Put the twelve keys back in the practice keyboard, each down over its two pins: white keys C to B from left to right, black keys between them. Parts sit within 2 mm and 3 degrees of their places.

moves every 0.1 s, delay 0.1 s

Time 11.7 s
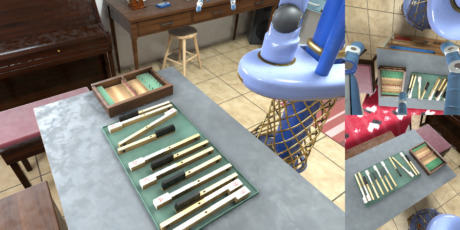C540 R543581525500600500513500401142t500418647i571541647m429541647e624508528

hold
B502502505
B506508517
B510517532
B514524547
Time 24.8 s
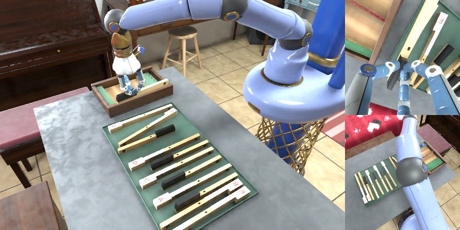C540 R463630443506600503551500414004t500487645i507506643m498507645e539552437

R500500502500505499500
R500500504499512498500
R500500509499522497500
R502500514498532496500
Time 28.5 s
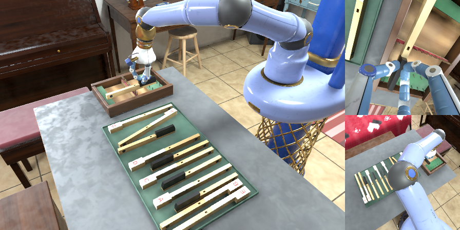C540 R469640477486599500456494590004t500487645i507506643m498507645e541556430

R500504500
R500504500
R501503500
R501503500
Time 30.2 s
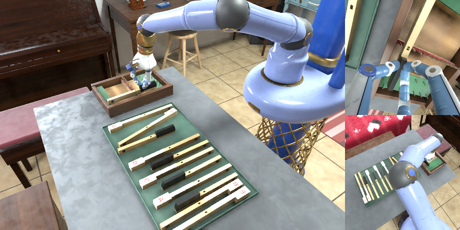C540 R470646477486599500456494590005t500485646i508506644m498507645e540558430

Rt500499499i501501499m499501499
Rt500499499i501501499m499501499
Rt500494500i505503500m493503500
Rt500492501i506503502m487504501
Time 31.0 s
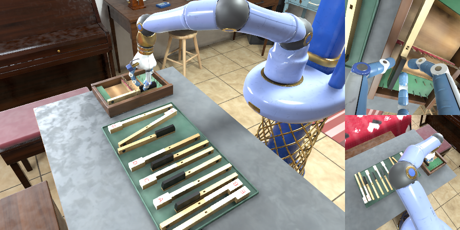C540 R470646477486599500456494590027t500477647i517511646m482511646e540558430

R502485495m498500500e505495495
R507479482e513490487
R512479467e522486479
R519488453e529488472
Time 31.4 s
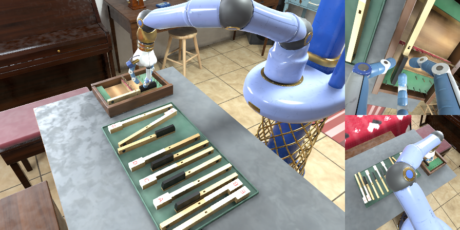C540 R472639472486599500456494590029t500477646i520511646m480511646e546553425

R522497444500500499500e532494468
R523500441500499498500e532498469
R523501440500499497500e532500472
R523502440500499497500e531502475
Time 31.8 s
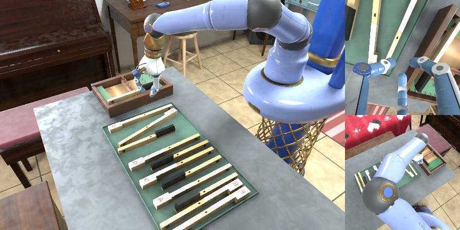C540 R481637447487599500455494589029t500477646i520511646m480511646e560551411

R522503439500499497500e530503477
R522503440499499497500e528504480
R523502440499499497500e527505482
R523502441500499497500e526507484
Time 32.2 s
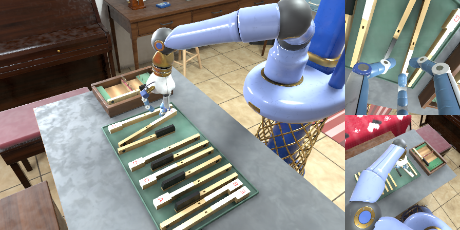C540 R490638420491600500454496589029t500477646i520511646m480511646e573553401

R523502441500498497500e523507487
R522501440499498497500e521509488
R522501440499499497500
R523502440500499498500
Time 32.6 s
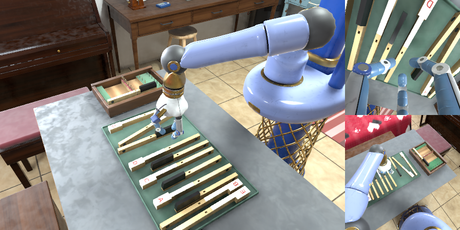C540 R500639393495600500452498588030t500477646i520511646m480511646e583557395

R522504441500499498500
R521508444499499497500e506517492
R518512449
R515514458499499499500
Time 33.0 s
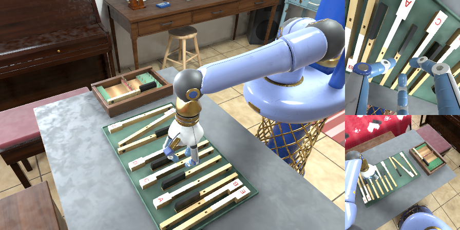C540 R509642368499600501451499587030t500477646i520511646m480511646e586564391

R512514469499499499500
R507511481
R503507490
R501503496
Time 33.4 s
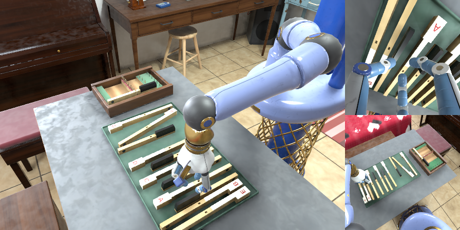C540 R514647355500600500450500587030t500477646i520511646m480511646e585569390

hold
R500500500
hold
R500501500
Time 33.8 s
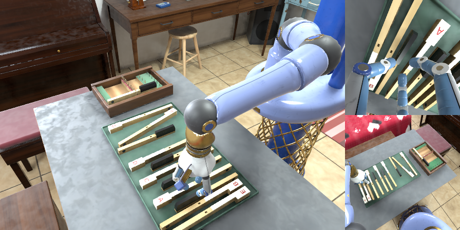C540 R514648355500600500450500587030t500477646i520511646m480511646e585569390

R499506500
R498511499499501499500
R498513499
R499513500500500500500
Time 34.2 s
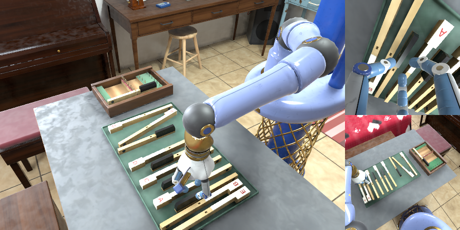C540 R513652354501600499451501587030t500477646i520511646m480511646e584571390

R501511500
R501508499e502508498
hold
hold
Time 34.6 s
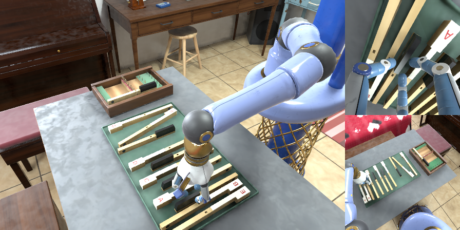C540 R513655354500600499450501587029t500478646i520511646m480511646e584574389

hold
Rt500503501i496498500m504498500
hold
Rt500503501i496497500
Rt500504500i496497500m504498500
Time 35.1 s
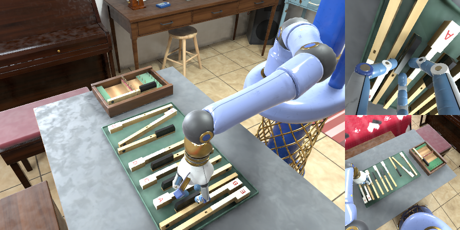C540 R513655354500600499451501587022t500482646i517510647m483510646e584574389

Rt500504500i496497500m504498500
Rt500499501i495498500m504498500
Ri500500499m504497500
Rm504497500
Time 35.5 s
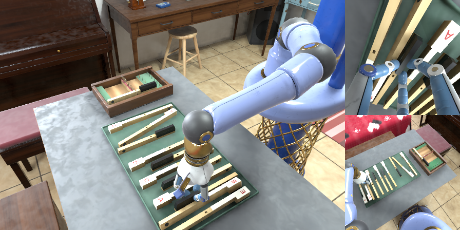C540 R513655354500600499451501587015t500485646i513508647m487509647e584574389

Rt500499500i499498499m500499499
Rt500514493i482489490m516490489
Rt500525485i469481477m529482476
Rt500532478i465478467m534479467
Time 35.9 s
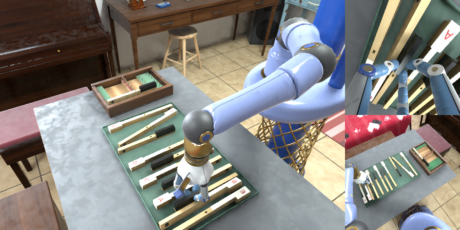C540 R513655354500600499451501587006t500485646i507507644m493506644e584574389

hold
hold
R500498500t500530479i470479469
R499496500
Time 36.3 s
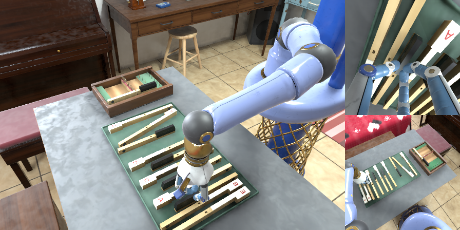C540 R513655354500600499451501587004t500486645i505506643m495506643e584574389

R499490500500500499500
R500483501501500498500
R500476500502500498500
R500470500502500498500
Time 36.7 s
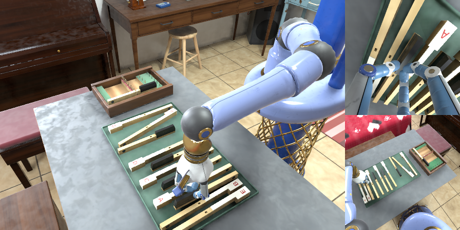C540 R513650354502600500451501587004t500486645i505506643m495506643e583571391

R500466500501500497500
R499463500501500497500
R499469500
R500479500501500499500
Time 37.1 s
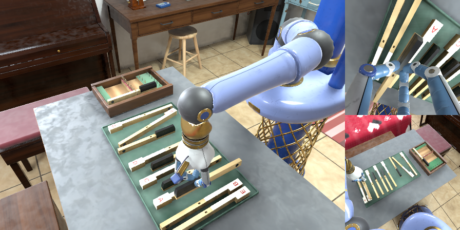C540 R513635354505600502451501587004t500487645i505506643m495506643e580564393

R500488501
hold
R500500500500500499500
hold
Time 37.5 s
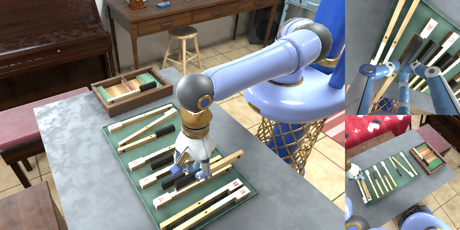C540 R513631354506600503451501587004t500487645i505506643m495506643e579563394

hold
R499499504500498500500e502502498
R497499509501494500500
R493500518502487500500
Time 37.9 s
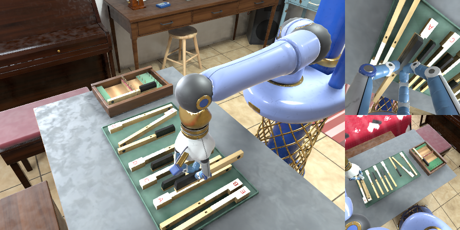C540 R513631355506600503448501586004t500487645i505507643m495506643e580564394

R488499529503478500500
R484498540503471500500
R481499547503467500500
R480499550502465501500e501485506
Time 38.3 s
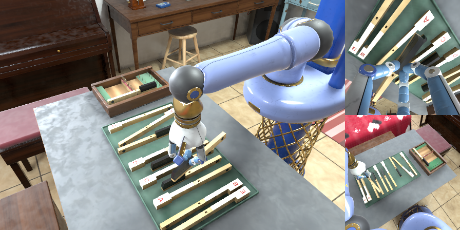C540 R507631370504600508421498562004t500487645i505507643m495506643e580559396

R480499551502464501500e501485507
R481499551501464501500
R480500551501463500500
R480500552501464500500
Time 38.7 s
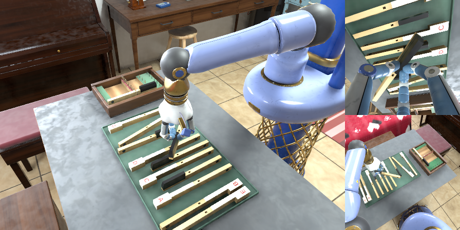C540 R499631392498600509401497512004t500487645i505507643m495506643e578550401

R479499551501464501500e487481518
R479499551501463501500e484482520
R479499551501464500500e480482524
R479499551501464500500e478483528
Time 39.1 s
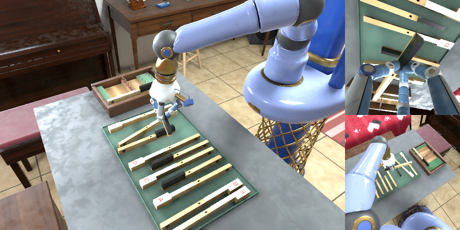C540 R490631415493599507410496457004t500487645i505507643m495506643e570542410

R480500551501464501500e477484531
R480500552500464501500e476486533
R480500551500464500500e475489535
R480500551501464500500e475493536
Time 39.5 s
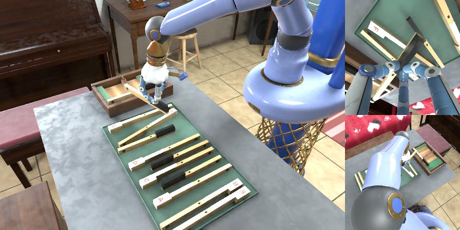C540 R481631438490599502445496417004t500487645i505507643m495506643e560536425

R480499551501463501500e475495538
R480499551500463501500e475499539
R480499550500464500500
R480499549500465500500
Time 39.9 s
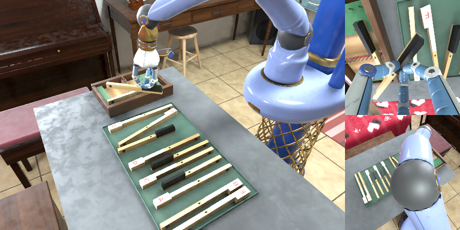C540 R473631460490599497498496400004t500487645i505507643m495506643e549536443

R480499549500466501500
R482500546500470501500
R485501541500477501500e483514529
R488505531500485501500
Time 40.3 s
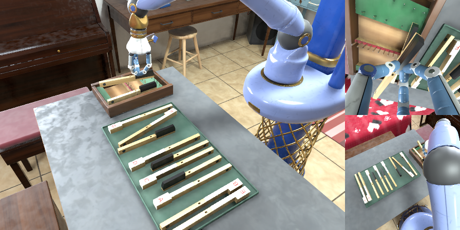C540 R465631481493599492544496410004t500487645i504507643m495506643e539541459

R491510522500493501500
R494511515500498501500
R496508508
R499505502
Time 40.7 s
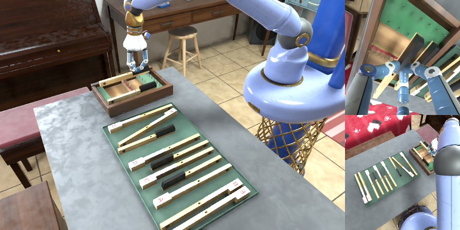C540 R462635490494599492553496415004t500487645i504507643m495506643e536546464

hold
R500499500
hold
hold
R499501500499499500500
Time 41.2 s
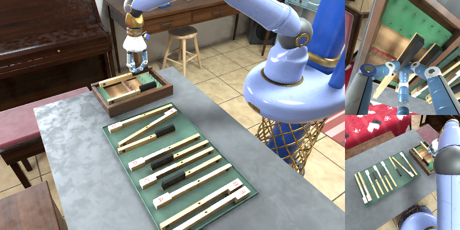C540 R461636490493599492553497415004t500487645i504507643m495506643e536546464

R498502500498497500500
R498503500
R499504500
R500505500
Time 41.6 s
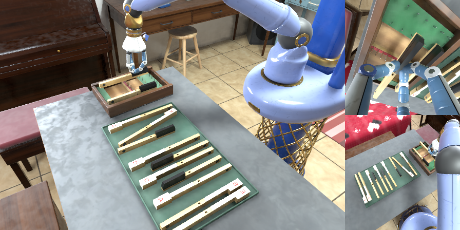C540 R461637490493599490555495417004t500487645i504507643m495506643e535547466

R500505501
R500505500
R500505500
R501505500
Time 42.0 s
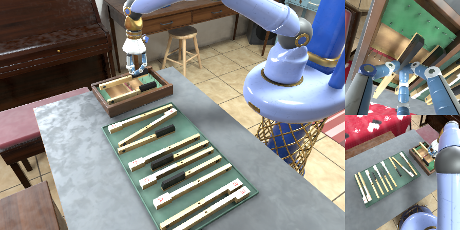C540 R461640490493599490555495417004t500487645i504507643m495506643e534548466

R500504500
R500504500
R500504500
R500504500500500501500
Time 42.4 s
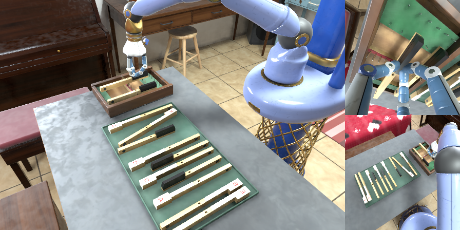C540 R461642490494599490555495417004t500487645i504507643m495506643e534549466

R500503500
R500503500
R500504500
R500504501
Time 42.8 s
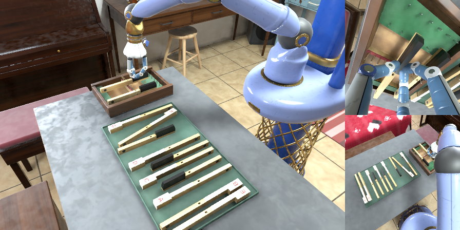C540 R461644490493599490555495417004t500487645i504507643m495506643e534550466

R500503501
R500503500
R500504500
R500504501
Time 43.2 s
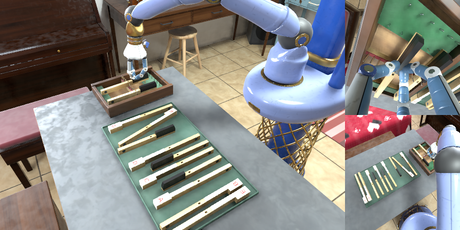C540 R461645490493599490555495417004t500487645i504507643m495506643e533550466

hold
hold
Rt500528481i472480471m529480471
Rt500514492i485489488m515489488
Rt500499500i499500500m501500500
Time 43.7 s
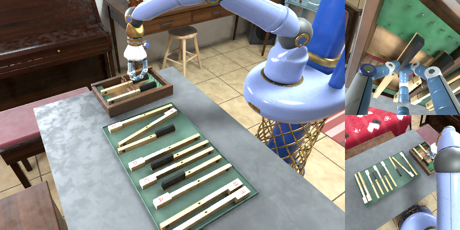C540 R461646490493599490555495417004t500487645i504507643m495507643e533551466

Ri501500500m499500500
Rt500499500i501501500m499501500
Rt500499499i501500499m499500499
Rt500497499i502501499m498501499
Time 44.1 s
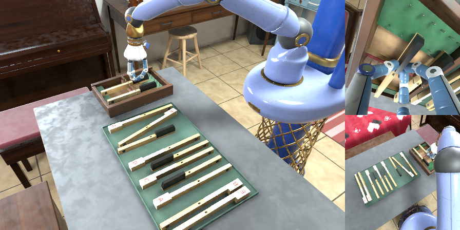C540 R461646490493599490555495417010t500484645i507509644m492509644e533550466

Rt500494500i509503501m492502501
Rt500494501i513503502m489503502
Rt500497502i512502503m490502503
Rt500498501i506501502
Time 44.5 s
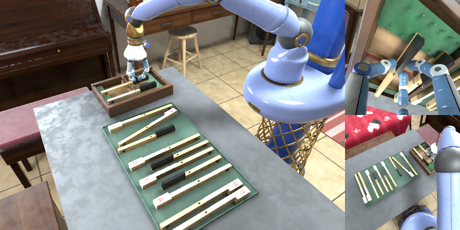C540 R461646490493599490555496417026t500478646i518511645m483511645e533550466

R500496499t500499501
R500489498
R504483490
R509479477e512482483
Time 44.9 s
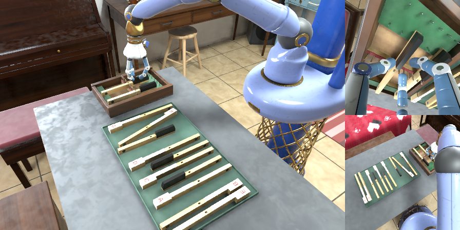C540 R461642489492599490555496417029t500477647i520512646m481511646e535548465

R515482462e516479474
R519492450500500499500e519480469
R521499445501501499500e519484467
R521502443502501498500e519488467
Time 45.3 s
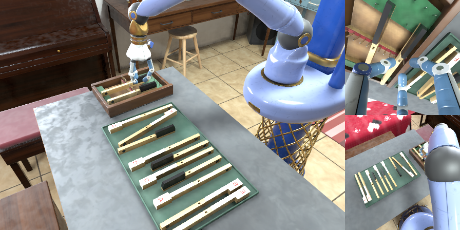C540 R468637468492599490555496416029t500477647i520512646m481511646e543539452

R521503443502501498500e518492468
R521503443502501498500e518495469
R521503442502501498500e518497469
R521504442502501498500e518499470
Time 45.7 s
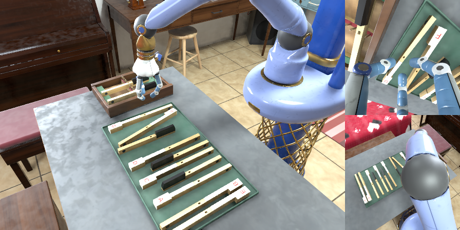C540 R477639443495600494553498415029t500477647i520512646m481511646e551536438

R521503443502501498500e517501471
R521502443502501498500e518504471
R521502443502501498500e517506472
R521503442502502498500e516508473
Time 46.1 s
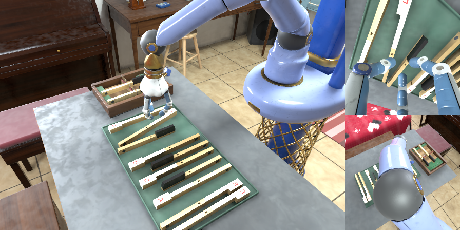C540 R486640417497600497551499414029t500477647i520512646m481511646e559537425

R520506445e514511475
R519511448501501499500e511515476
R516514456501501499500e508516479
R512514466
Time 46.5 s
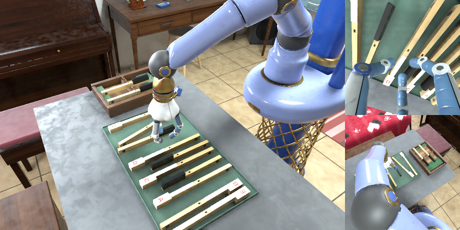C540 R494644395499600500549501413029t500477647i520512646m481511646e564543414

R509512477500500499500
R506508486
R503504492
hold
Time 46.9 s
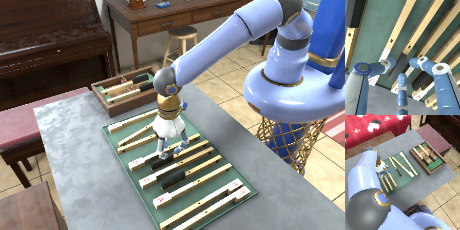C540 R497648387500600500549500413029t500477647i520512646m481511646e564547411

R500500500
hold
hold
R499503500
R499509500
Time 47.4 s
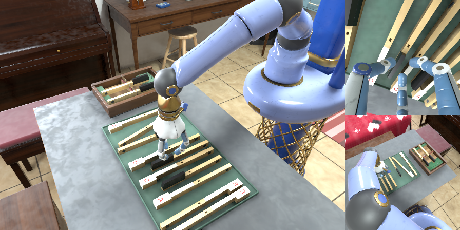C540 R497649387500600500549500413029t500477647i520512646m481511646e564547411

R499513500
R500514500
R501512500
R501509500
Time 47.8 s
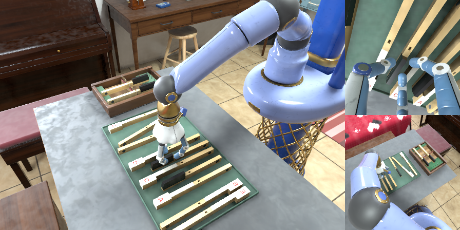C540 R496655387500600500550500413029t500477647i520512646m481511646e563550410

R500506500
hold
hold
Rt500503500i498498500m503499500
Rt500505500i496497500m504498500
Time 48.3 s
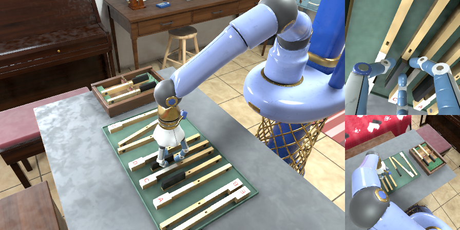C540 R496656387500600500549500413029t500478647i519512646m481511647e562551410

Rt500505500
Rt500505500i496498500m504497500
Rt500505500i496498500m504497500
Rt500505500i496498500m504497500
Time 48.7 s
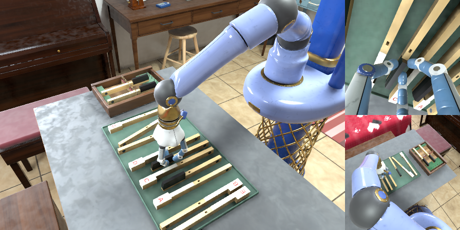C540 R496656387500600500549500413018t500484647i515509647m485509647e562551410

Rt500500499i496497500m505497500
Ri500499500m505497500
Rt500499499m505496499
Rt500502499i498499499m502498499
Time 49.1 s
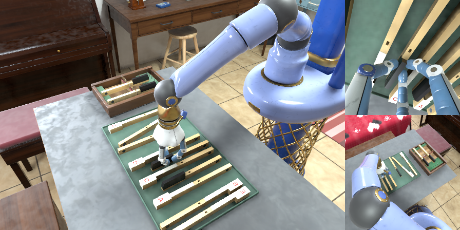C540 R496656387500600500550500413014t500482647i513508647m490507647e562551410

Rt500516492i481489488m517489488
Rt500528484i468482475m529482474
Rt500534477i466479467m533478465
Rt500532478m532479466
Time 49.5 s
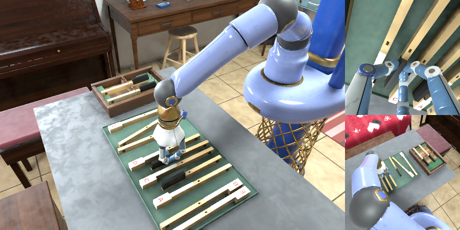C540 R496656387500600500549500413004t500485646i505506643m495506644e562551410

R500499500
R500496500t500530479
R500492500
R500486500501500499500
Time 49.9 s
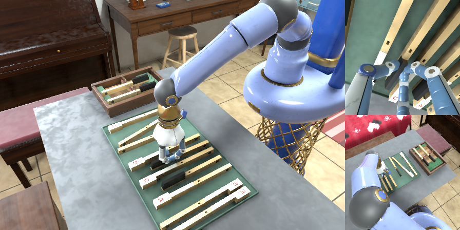C540 R496655387500600500550500413004t500486645i505507643m495506644e563550410

R500480500501500498500
R500473500501500497500e504493502
R500467500502500497500
R500465500502500497500
